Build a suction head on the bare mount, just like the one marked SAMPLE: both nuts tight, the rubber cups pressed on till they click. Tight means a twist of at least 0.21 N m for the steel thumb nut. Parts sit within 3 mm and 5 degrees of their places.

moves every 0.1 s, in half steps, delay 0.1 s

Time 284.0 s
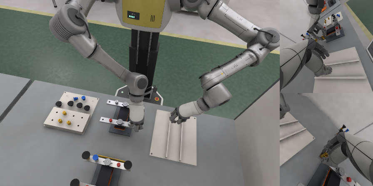C553 R509690343497600499501499400016t516533634i526564636m507565636r489546560e441585390 L561683350500600500598500518040t514477634i526421635m507421635r489457571e646607411

Rt499496500m500505500r500497507
Rt500501501i499502500r500499506
hold
R498482502t500502500
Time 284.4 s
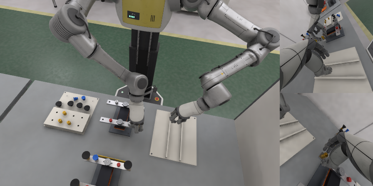C553 R509690343497600499501499400032t514526634i526574635m507574636r489543569e441585390 L561683350500600500598500519040t514477634i526421635m507421635r489457571e646607411

R497452504r500500501
R479442505
R444456507e452458510
R415478508500502498500e435472515
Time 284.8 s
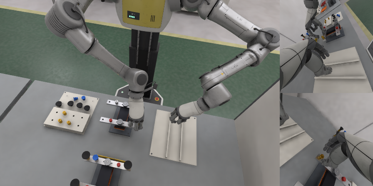C553 R507683344497600499501499400030t515528634i525574635m507574636r489543571e438578391 L561683350500600500598500518040t514477634i526421635m507421635r489457571e646607411

R399500511e419492521
R392512512e413504526
R392514512e418504529
R392512512500502500500e417504535
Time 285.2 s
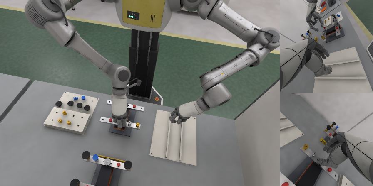C553 R484682345498600499500499400030t515528634i525574635m507574636r489543571e416575397 L560683350500600500598500518040t514477634i526421635m507421635r489457571e646607411

R392510514e418502539
R392510514e424502542
R394512513500502498500
R393514510e417526557
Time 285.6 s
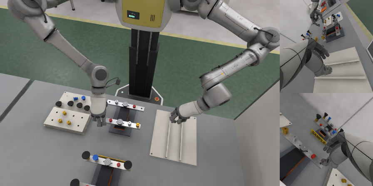C553 R463684348498600499500499400030t515528634i525574635m507574636r489543571e403575404 L561683350500600500598500519040t514477634i526421635m507421635r489457571e646607411

R391512510
R390514512
R393512510500502498500
R397510511e453506551
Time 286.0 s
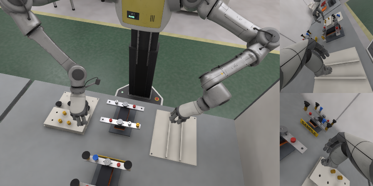C553 R439687350498600499499499400030t515528634i525574635m507574636r489543571e386579417 L560683350500600500598500519040t514477634i526421635m507421635r489457571e646607411

R396512513e462502544
R419524513e470514535
R454540509
R481540505
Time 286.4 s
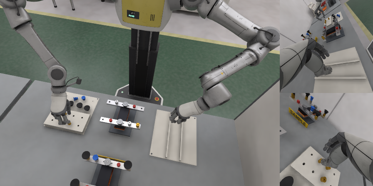C553 R418691352499600499498499400030t515528634i525574635m507574636r489543571e376581428 L560682350500600500598500518040t514477634i526421635m507421635r489457571e646607411

R496518501
hold
hold
hold
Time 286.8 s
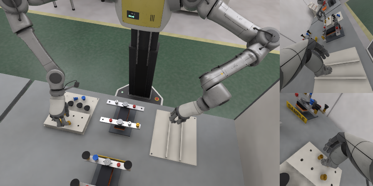C553 R416696352499600499498499400030t515527634i525574635m507574636r489543571e375586429 L560683350500600500598500518040t514477634i526421635m507421635r489457571e646607411

hold
hold
R500498500
hold
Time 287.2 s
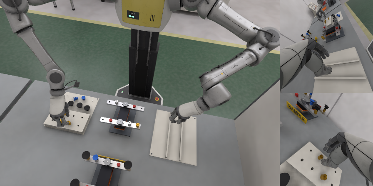C553 R416696352499600499498499400030t515527634i525574635m507574636r489543571e375586429 L560683350500600500598500518040t514477634i526421635m507421635r489457571e646607411

hold
hold
R500518502
R498536502
R498538502
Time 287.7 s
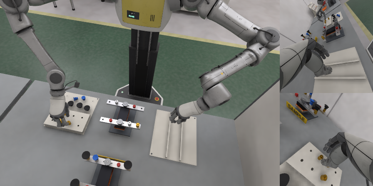C553 R416699352499600499498499400030t515527634i525574635m507574636r489543571e376590428 L560683350500600500598500519040t514477634i526421635m507421635r489457571e646607411

R500526502
R502516502
R502508502
R500504502
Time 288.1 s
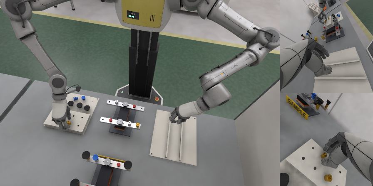C553 R416704351499600499498499400030t515527634i525574635m507574636r489543571e376593428 L560683350500600500598500518040t514477634i526421635m507421635r489457571e646607411

R500502502
hold
hold
hold
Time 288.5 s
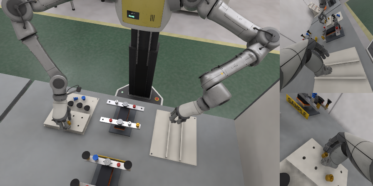C553 R416705352499600499498499400030t515527634i525574635m507574636r489543571e376594428 L560683350500600500598500519040t514477634i526421635m507421635r489457571e646607411

Rt500501500i500498500m500498500
Rt501504500i500495500m500494500
hold
Rt501504500i500495500m500494500
Rt501503500i500495500m500494500
Rt500503500i500495500m500494500
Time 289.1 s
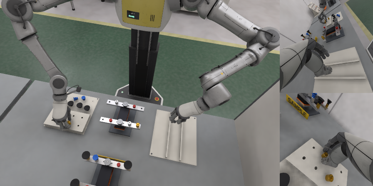C553 R416705352499600499498499400021t515531634i525569635m507568636r489543571e376594428 L560683350500600500598500519040t514477634i526421635m507421635r489457571e646607411

Rt501503501i500495500m500494500
Rt501504500i500495500m500494499
Rt500499500i500495500m500499499
Rt501505498i500498499m499497498
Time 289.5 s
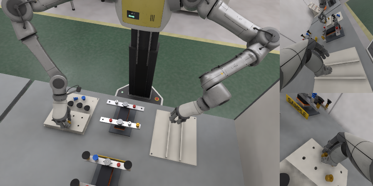C553 R416705351499600499498499400012t516534635i525563636m507562636r489543571e376594428 L560683350500600500598500519040t514477634i526421635m507421635r489457571e646607411

Rt501512497i499496498m499494497r500501498
R499496504t502515496i499496498m499493498r500500497
R502488502t501513497i499494498r500500497
R504464503t501512497m500493497r500500497e504468490
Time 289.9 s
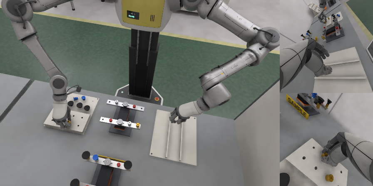C553 R416705352499600499498499400010t516536634i526563635m507561636r489544569e376594428 L560683350500600500598500519040t514477634i526421635m507421635r489457571e646607411

R512442504t501512497r500500497
R541442509t501513496r500500497
R575454515t501512496r500501497
R598466520t501514496i498493498m499493497r500501497e533478459
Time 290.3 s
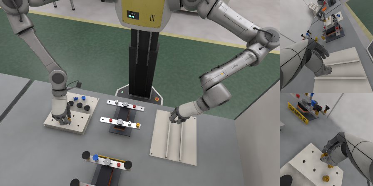C553 R420695352500600499498499400010t516536634i526562635m507561636r489543565e376586427 L560683350500600500598500519040t514477634i526421635m507421635r489457571e646607411

R608476522t501515495i498492497m499492496r500501497e541486450
R608480520t501517495m499491496e547496449
R606482520502498500500t501517495r500501498e549496447
R606480520t501517494e556498446
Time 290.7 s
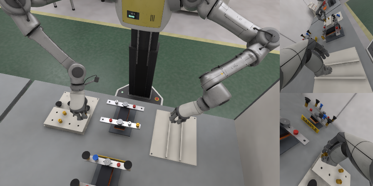C553 R443690356499600499498499400009t516536634i526562635m507561636r489545562e384583418 L561683350500600500598500519040t514477634i526421635m507421635r489457571e646607411

R606482522500498500500t501517494i498491497r500502499e560502447
R605482526t501517495e564502448
R603482527t501516495e567504450
R603480525500498500500t501516494e571506453
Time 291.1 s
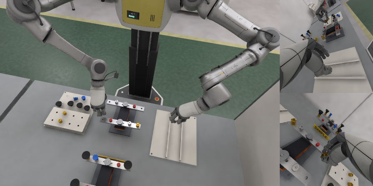C553 R466686361499600499499499400009t516536634i526562636m506561636r489547560e397583407 L561683350500600500598500518040t514477634i526421635m507421635r489457571e646607411

R606478524t501517494m500492496e579504454
R605480526t501516494e584506457
R605482526500498500500t500516495e587504462
R605482526t500516495e593504465
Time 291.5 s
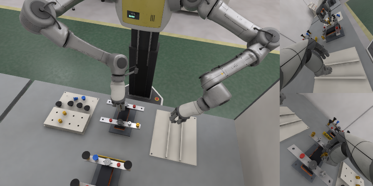C553 R490682366499600499500499400009t516536634i526562636m507560636r489547560e414584398 L561683350500600500598500518040t514477634i526421635m507421635r489457571e646607411

R599486525t500516495e592506471
R576502519t500517495e572516482
R549518512t500517495
R524520504t500514496i499492497m500494497
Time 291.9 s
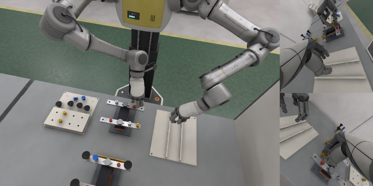C553 R511680370499600500500500400009t516536634i525562636m507560635r489547560e433586392 L561683350500600500598500518040t514477634i526421635m507421635r489457571e646607411

R506516501t500512496i499493497
R498510500t499511497m500495498
R498506500t499512497
Rt499512497i498494498
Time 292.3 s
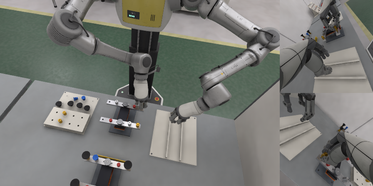C553 R514684370499600500501500400009t516536634i526562635m507561636r489547560e436590391 L560683350500600500598500518040t514477634i526421635m507421635r489457571e646607411

Rt499512496
Rt499512496
Rt499512496
Rt499512497
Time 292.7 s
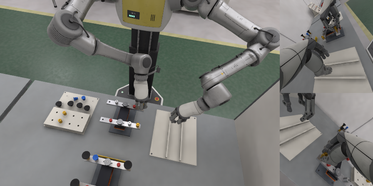C553 R514685370499600499501499400010t516536634i526562635m507561636r489547560e436590391 L561683350500600500598500519040t514477634i526421635m507421635r489457571e646607411

Rt499512497
R497498504t499512497
R497498506t499512496
Rt499512496
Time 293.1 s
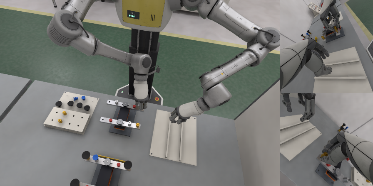C553 R514685370499600499501499400010t516536635i526562635m507561636r489547560e436590391 L561683350500600500598500519040t514477634i526421635m507421635r489457571e646607411

Rt499512496
R498498502t499512496
Rt499512497
R498498502500500502500t499512497
R500500502501500506500t499512497
